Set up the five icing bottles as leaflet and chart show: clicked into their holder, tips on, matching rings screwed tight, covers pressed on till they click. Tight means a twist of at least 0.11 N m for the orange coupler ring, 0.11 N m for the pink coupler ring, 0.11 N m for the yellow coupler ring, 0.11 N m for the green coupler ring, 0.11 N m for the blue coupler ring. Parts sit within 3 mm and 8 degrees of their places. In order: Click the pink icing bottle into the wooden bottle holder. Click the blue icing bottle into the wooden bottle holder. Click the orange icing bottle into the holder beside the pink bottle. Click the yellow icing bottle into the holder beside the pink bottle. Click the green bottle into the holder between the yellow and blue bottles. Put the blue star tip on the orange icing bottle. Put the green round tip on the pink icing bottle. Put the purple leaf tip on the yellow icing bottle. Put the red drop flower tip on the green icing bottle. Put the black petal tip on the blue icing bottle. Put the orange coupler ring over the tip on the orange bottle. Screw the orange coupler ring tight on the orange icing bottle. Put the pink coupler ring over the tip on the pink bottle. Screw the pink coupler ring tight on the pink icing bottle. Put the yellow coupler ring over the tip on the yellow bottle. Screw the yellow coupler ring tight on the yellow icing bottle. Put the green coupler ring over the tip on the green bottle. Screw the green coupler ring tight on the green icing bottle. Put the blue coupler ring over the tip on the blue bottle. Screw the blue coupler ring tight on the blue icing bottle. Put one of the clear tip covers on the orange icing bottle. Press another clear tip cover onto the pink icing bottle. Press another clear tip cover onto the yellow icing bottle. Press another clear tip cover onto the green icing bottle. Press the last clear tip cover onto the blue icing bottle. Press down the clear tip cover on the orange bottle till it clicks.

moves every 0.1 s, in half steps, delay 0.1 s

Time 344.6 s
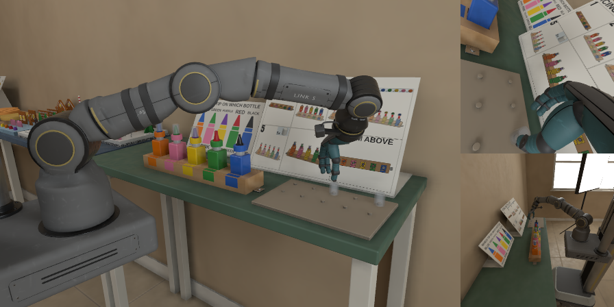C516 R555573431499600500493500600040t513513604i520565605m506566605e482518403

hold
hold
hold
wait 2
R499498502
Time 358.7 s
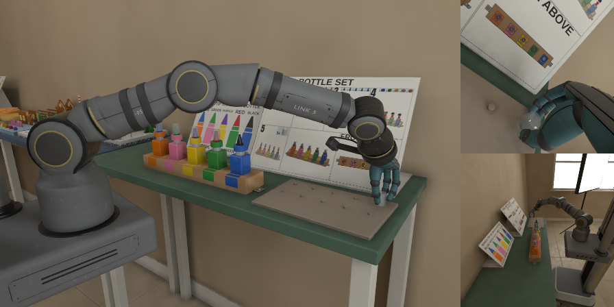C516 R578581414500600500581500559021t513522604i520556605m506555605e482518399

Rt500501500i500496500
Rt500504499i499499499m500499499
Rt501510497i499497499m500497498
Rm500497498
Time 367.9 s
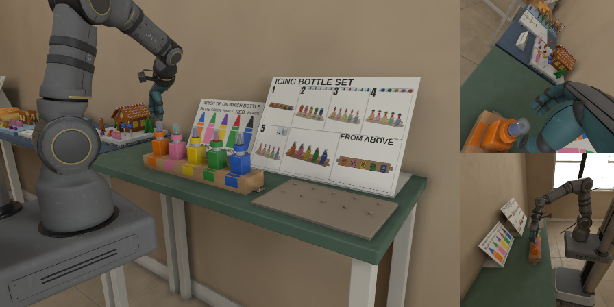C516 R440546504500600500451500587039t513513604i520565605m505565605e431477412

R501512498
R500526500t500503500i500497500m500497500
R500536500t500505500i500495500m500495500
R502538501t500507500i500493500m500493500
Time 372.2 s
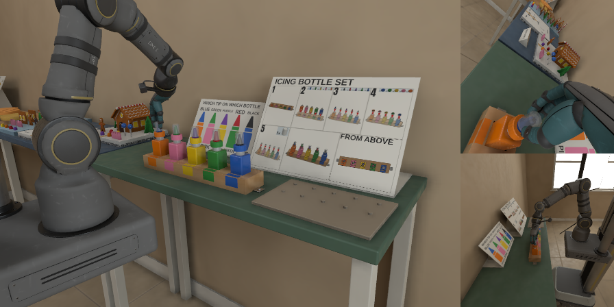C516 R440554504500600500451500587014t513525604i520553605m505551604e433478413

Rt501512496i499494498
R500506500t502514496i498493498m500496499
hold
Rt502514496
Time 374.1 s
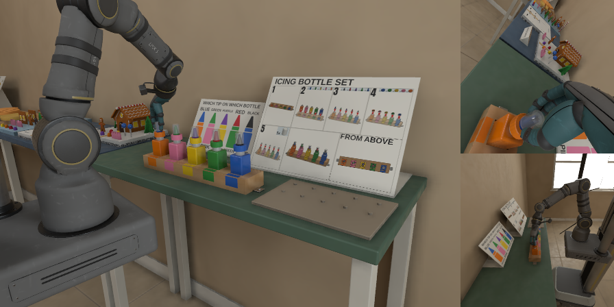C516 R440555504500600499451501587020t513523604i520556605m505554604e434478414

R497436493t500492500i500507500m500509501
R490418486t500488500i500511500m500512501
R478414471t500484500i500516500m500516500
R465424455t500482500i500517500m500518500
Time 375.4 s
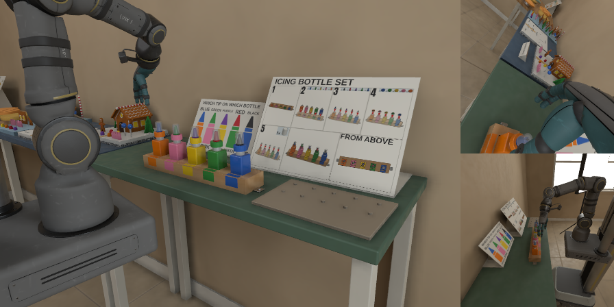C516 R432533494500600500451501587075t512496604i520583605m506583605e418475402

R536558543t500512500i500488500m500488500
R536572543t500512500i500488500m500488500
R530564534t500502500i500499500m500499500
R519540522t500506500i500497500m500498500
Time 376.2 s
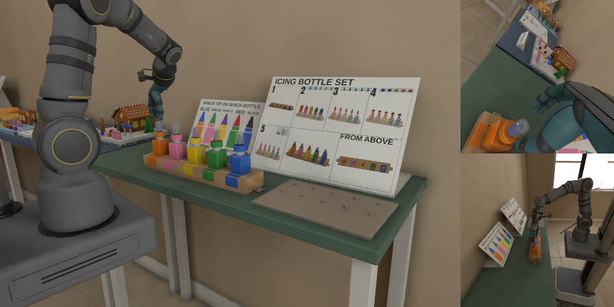C516 R439546504500600500451500587045t513511604i520568605m506569605e431477412

R501502498t500501500m500498500
R500514500t500504500i500497500m500497500
R500526500t500501500
R502536501t500504500i500495500m500495500
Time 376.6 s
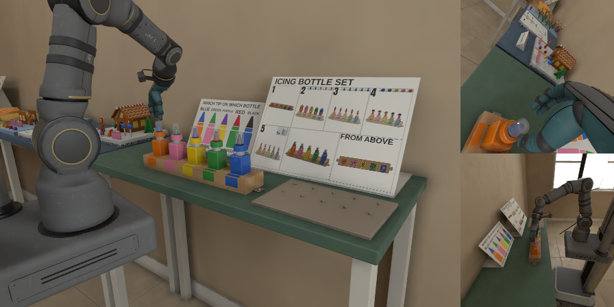C516 R439547504500600500451500587039t513514605i520565605m505565605e431477412

R502538501t500507500i500492500m500492500
R501528498t500511500i500489500m500488500
R501514498t500504499i500498499m500498499
Rt500501500i500498500m500498500
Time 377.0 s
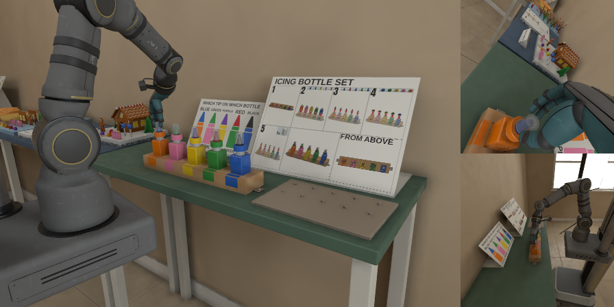C516 R439553504500600500451500587023t513521605i520557606m505557606e433478413

Ri500499500m500499500
Rt501506499i499495499m500495499
Rt501513496i499492498m500492497
Rt502516495i499492498m499492497
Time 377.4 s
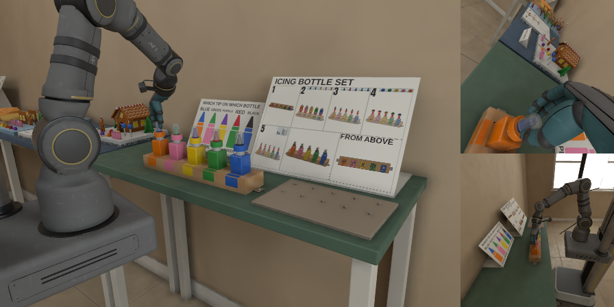C516 R439553504500600500451500587019t513523604i520554605m505554605e433478413

Ri499492498
Rt501511497i499493498m500495498
R502502501
R502504501
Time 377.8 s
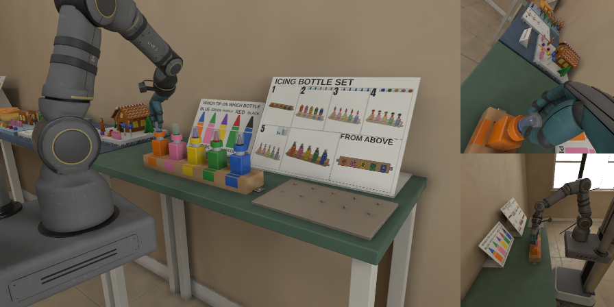C516 R439553504500600500451500587014t513525604i520553605m505552604e433478413

R502508501
R501508498t501513496
Rt501514496i499493498
Rm499495499
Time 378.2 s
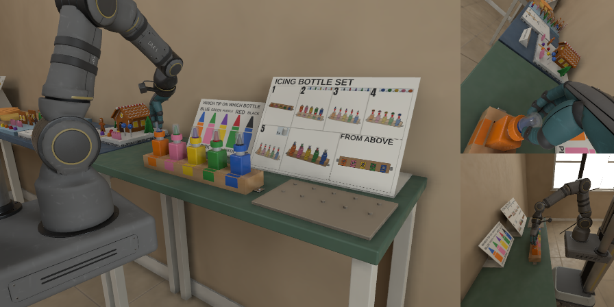C516 R439554504500600500451500587014t513525604i520552605m506551604e433478414

R500506500500500500500
hold
hold
R503508499
R503510499
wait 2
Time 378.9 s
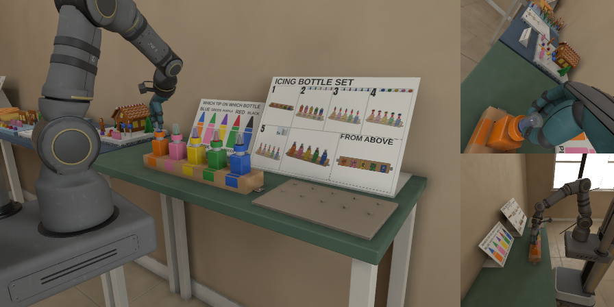C516 R439554504500600500451500587014t512525604i520552605m505551605e433478413

R500504500
R500498500
R502496501
R502492501
R503490499
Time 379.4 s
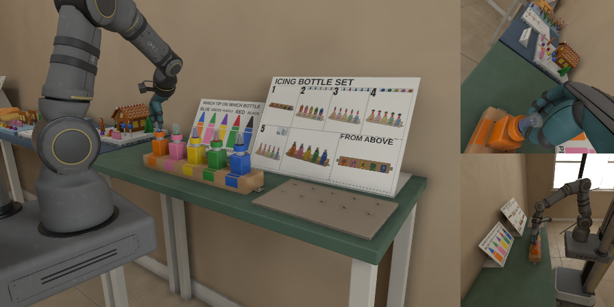C516 R439554504500600500451500587014t512525604i520552605m505551605e433478413

R501488498t502514496i498492497m500494497
hold
hold
hold
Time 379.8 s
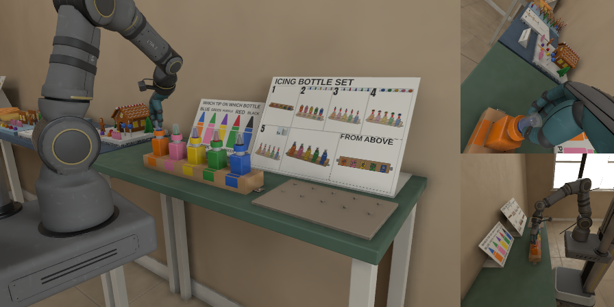C516 R439552504500600500451500587014t512525604i520552605m505551605e433477413

hold
R503502499
R503506499
R503508499
R500508500
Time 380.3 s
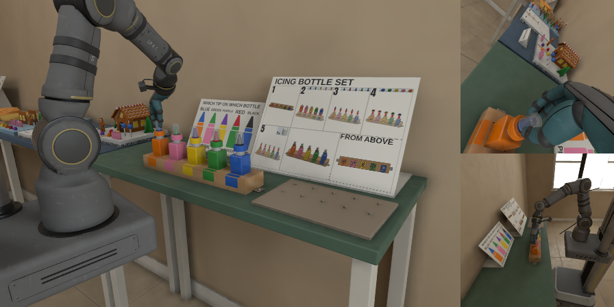C516 R439553504500600500451500587014t512525604i520552605m505551605e433477413

R500508500
R500510500
hold
hold
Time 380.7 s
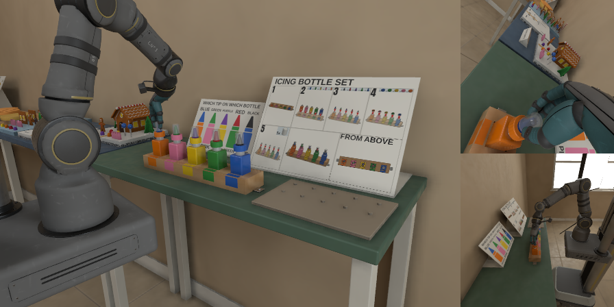C516 R439554504500600500451500587014t512525604i520552605m505551604e433478413

hold
R503508499
R503510499
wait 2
R500510500t501511497i499494499m500497499
Rt500504499i500498500m500499500
Rt500499500i500501500m500501500
Rt500499500m500501500
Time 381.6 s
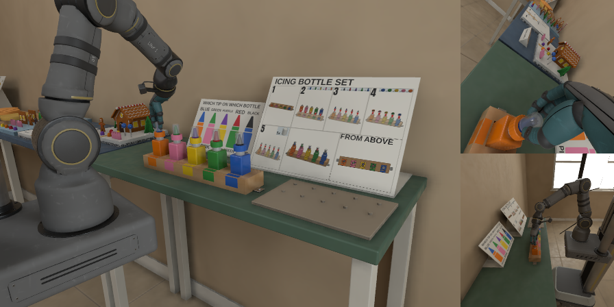C516 R439554504500600500451500587014t512525604i520552605m505551604e433478413

R502502501t500498500i500502500m500502500
R501494498t500498500i500503500m500503500
R501478498t501495500i500506500m500507500
R501460498t501498500i500503500m500504500
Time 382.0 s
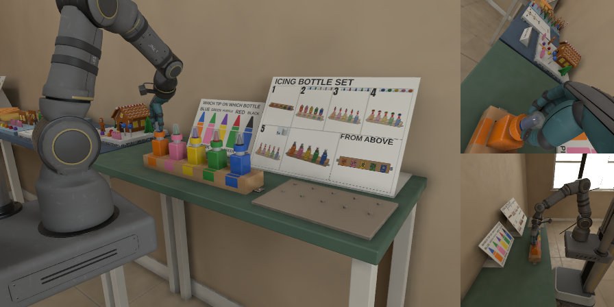C516 R439555504500600500451500587019t512522604i520554605m505553604e434478414

R497436493t501494500i500507500m500508501
R491418485t500490500i500511500m500512501
R478416468t500484500i500516500m500516501
R467424456t500482500i500518500m500518500
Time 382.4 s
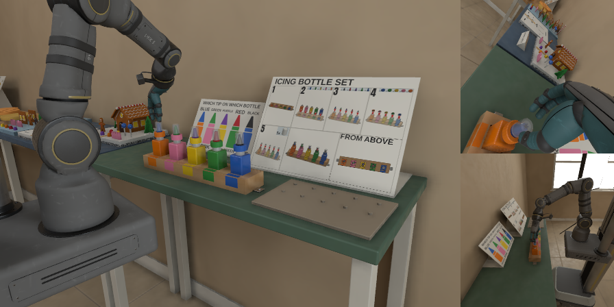C516 R439546503500600500451500587034t513516604i520562605m505562605e430476411

R463444451t500484500i500515500m500515500
R468460457t500490500
R482478473
hold
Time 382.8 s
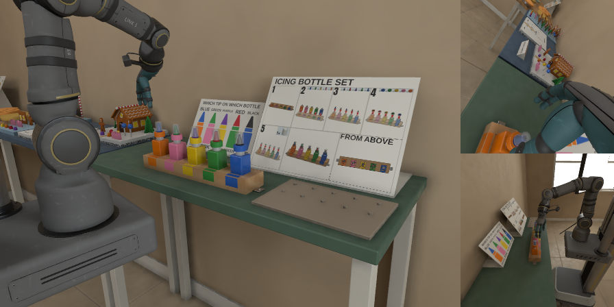C516 R433535496500600500451500587073t512497605i520582605m505582605e419475403

R499498497
hold
hold
R509498508
R518500519t500503500i500497500m500497500
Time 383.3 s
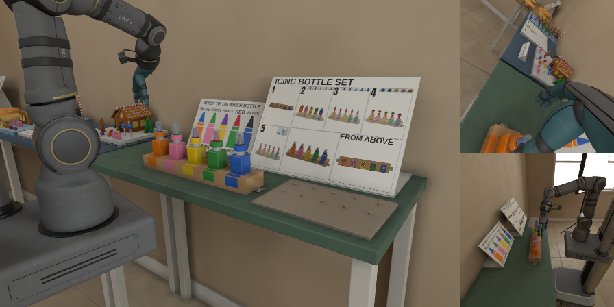C516 R431534494500600500451500587075t512495605i520583605m505583605e417475402

R530528534t500508500i500491500m500492500
R538558544t500512500i500488500m500488500
R539572543t500511500i500488500m500488500
R532564535t500511500i500495500m500490500
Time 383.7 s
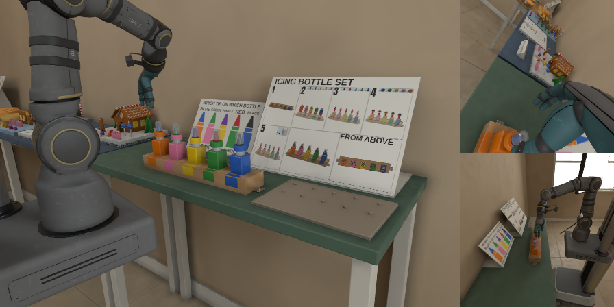C516 R435537499500600500451500587060t513502605i520574605m505576605e424475406

R520540520t500504500i500495500m500495500
Rt500503500m501497500
Ri500499500
Rt500506499i500497500m500496499
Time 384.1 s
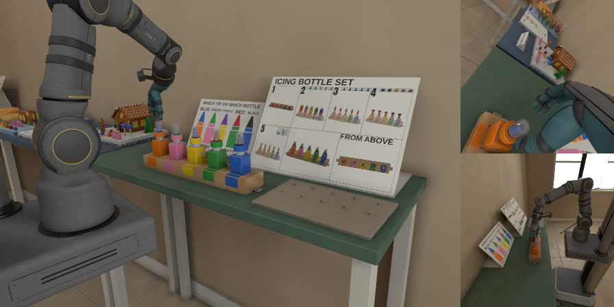C516 R439546504500600500451500587044t513511605i520567605m505567605e431477411

Rt500499500i500499500m500499500
R503502499t500506499i500496499m500497499
R502514501t500499500i499500500m500501500
R502526501t500502500i500498500m500498500
R502536501t500504500i500496500m500496500
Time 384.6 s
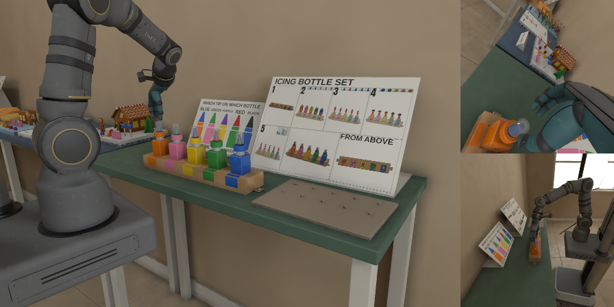C516 R439547504500600500451500587036t513515604i520564605m506564605e431477412

R502538501m500496500
R502528501t500504500i500496500m500496500
Rt500499500i500501500m500501500
Rt500504500i500499500m500498500
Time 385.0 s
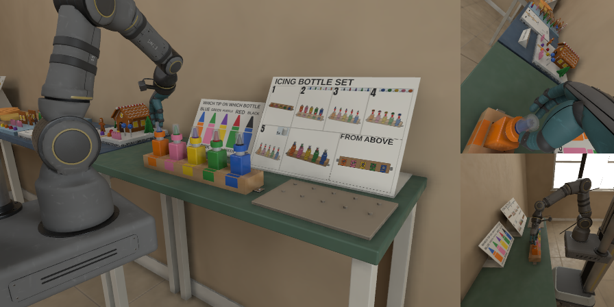C516 R439553504500600500451500587029t513518604i520560605m505560605e433478413

Rt500501500
Rt500504500i500493500m500496500
Rt500504500i500496500m500496500
Ri500496500m500496500
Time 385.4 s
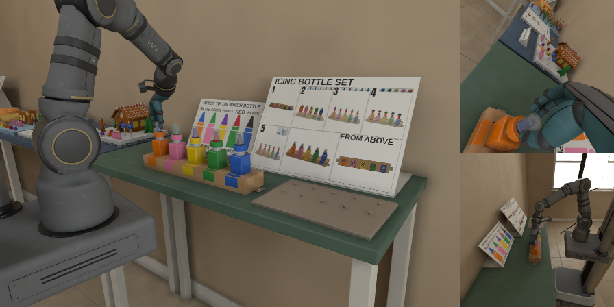C516 R439553504500600500451500587026t513520604i520558605m505558605e433478413

Rt500504500i500496500m500496500
Rt500504500m500496500
Rt499500500i500501500m500501500
Rt500505498i499499499m500499499
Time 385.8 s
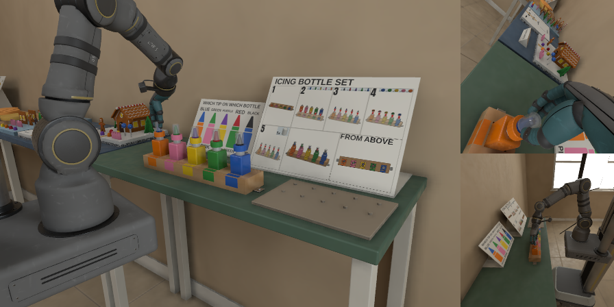C516 R439553504500600500451500587017t513524605i520554605m505553605e433478413

Rt501512496i499495498m500496498
Rt502515495i499493498m499494497
Ri499493498
Ri499492498m500494498
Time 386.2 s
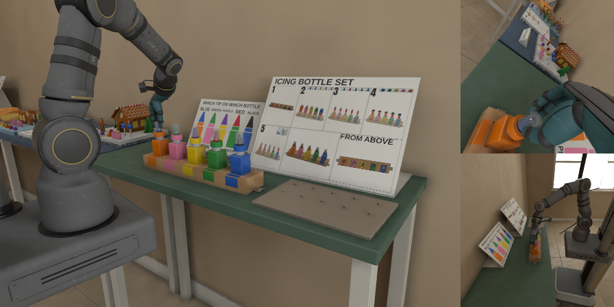C516 R439553504500600500451500587015t513526603i520554605m505552604e433478413

hold
hold
hold
R503502499
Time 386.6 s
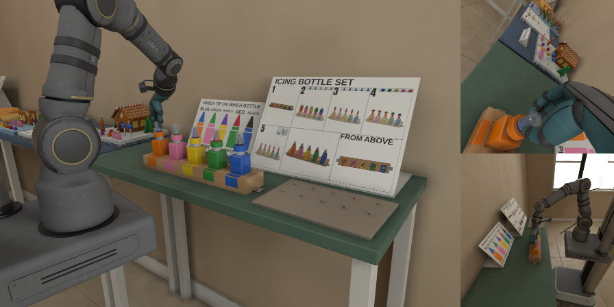C516 R439553504500600500451500587014t513526603i520554605m506552604e433478413

R503504499
R501506498
R501508498
R500508500
hold
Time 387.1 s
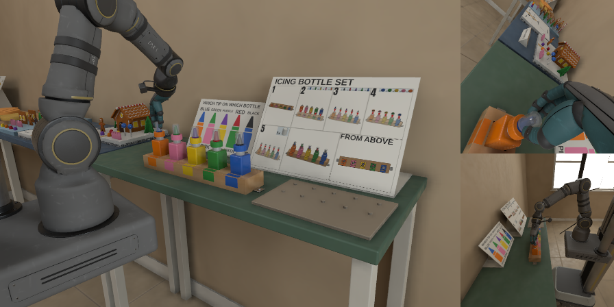C516 R440554504500600500451500587014t513526604i520553605m506551604e433478413

hold
R500508500
R500510500
hold
hold
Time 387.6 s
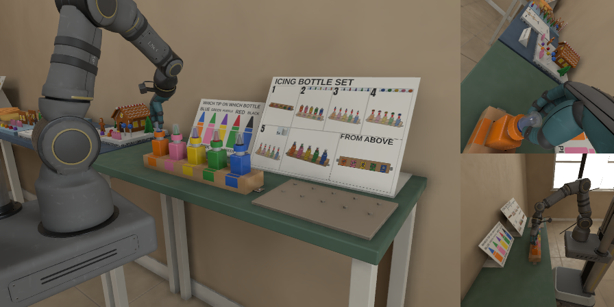C516 R440554504500600500451500587014t513526604i520553605m506551604e433478414

hold
R501504498
R501500498
R503496499
R502492501
R500490500
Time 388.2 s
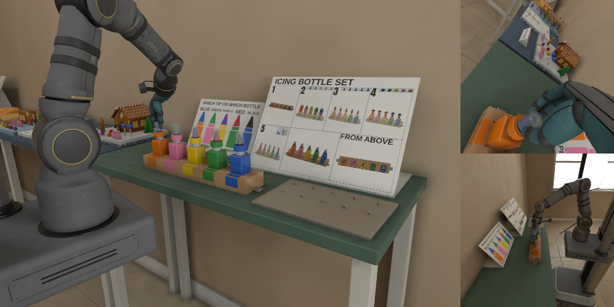C516 R440554504500600500451500587014t513526604i520553605m506551604e433478413

R500488500
hold
hold
hold
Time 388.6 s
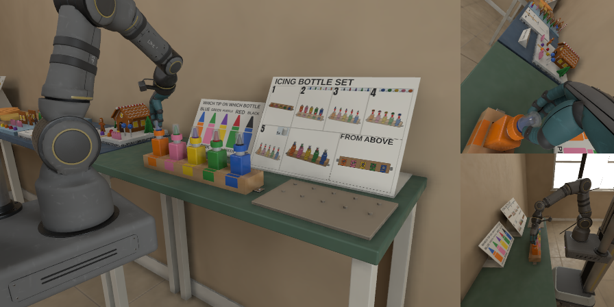C516 R439552504500600500451500587014t513526604i520553605m506551604e433477413

hold
R503502499
R503506499
R501508498
R501508498
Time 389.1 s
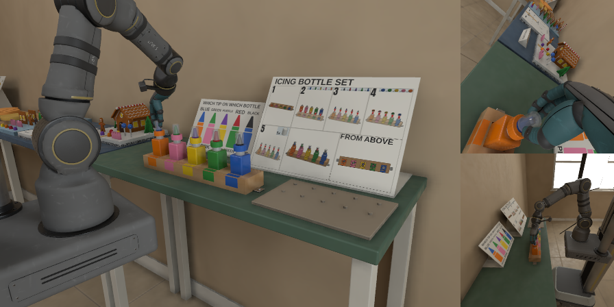C516 R440553504500600500451500587014t513526604i520553605m506551604e433478413

R501508498
R503510499
hold
R500508500
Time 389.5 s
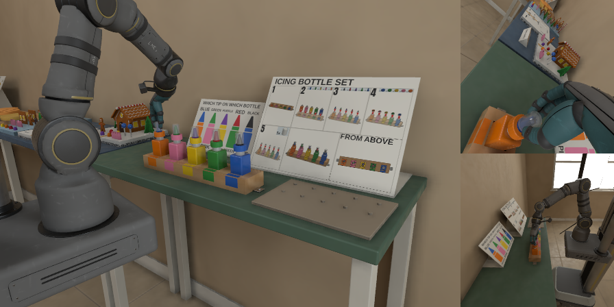C516 R440554504500600500451500587014t513526604i520553605m506551604e433478414

hold
hold
R500508500
R501510498
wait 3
R500510500t500507498i499497499m500498499
Rt501500500i500499500m500499500
Rt500499500i500501500m500501500
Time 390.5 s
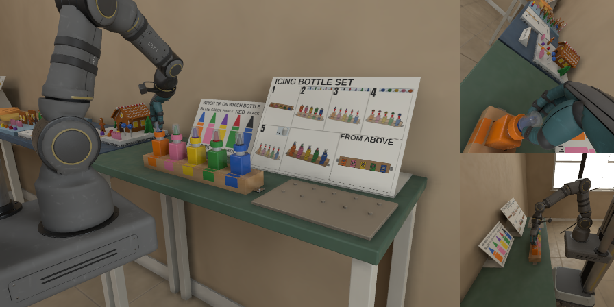C516 R440554504500600501451500587014t512525604i520553605m506551604e433478414

R500506500t500499500i500502500m500502500
R500500500t500499500i500503500m500503500
R500492500t500498500i500503500m500503500
R502478501t501491500i500509500m500510501
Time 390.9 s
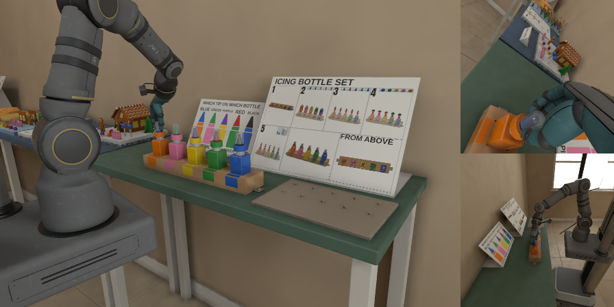C516 R439555504500600500451500587018t512523604i520555605m506552604e434478414

R501458498t501495500i500503500m500505501
R497436493t501492500i500507500m500509501
R491418485t500490501i500510501m500511501
R477416470t500485501i500516501m500516501
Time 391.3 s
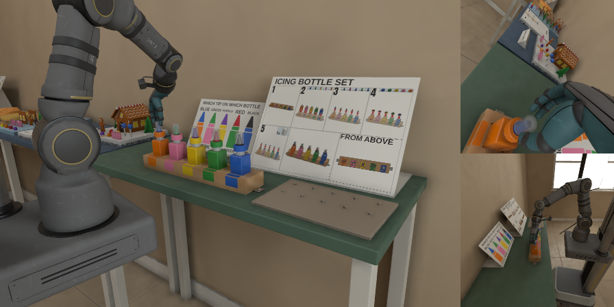C516 R439549504500600500451500587032t513516604i520561605m506560605e432477412

R467424456t500483500i500518500m500518500
R463444451t500487500i500513500m500514500
R468460457
R482478473
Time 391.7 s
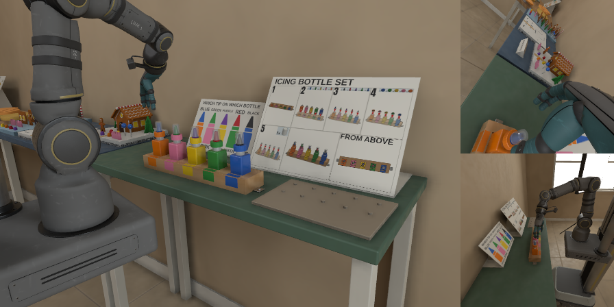C516 R434536498500600500451500587069t513499605i520580606m506580605e422475405

hold
R499498497
hold
hold
